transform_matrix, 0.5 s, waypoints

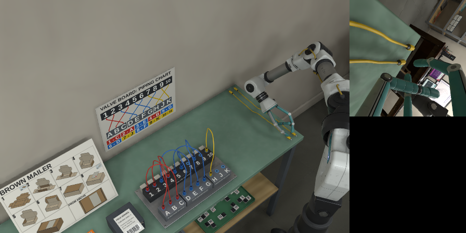R 175 -438 30, -74 47 -48, -41 25 88, 50, tips 0 54 154, 18 10 199, -17 10 200. Base. Camera 271 938 1565, 23 -63 -74, -95 -32 -2
matrix: -0.530 -0.408 -0.744 0.175 -0.848 0.252 0.466 -0.438 -0.003 0.878 -0.479 0.030; gripper: 0.050; thumb: 0.000 0.054 0.154; index: 0.018 0.010 0.199; middle: -0.017 0.010 0.200
base: 0.000 0.000 0.000

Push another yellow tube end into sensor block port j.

matrix: -0.545 -0.403 -0.736 0.175 -0.839 0.258 0.480 -0.437 -0.003 0.878 -0.478 0.006; gripper: 0.049; index: 0.018 0.011 0.199
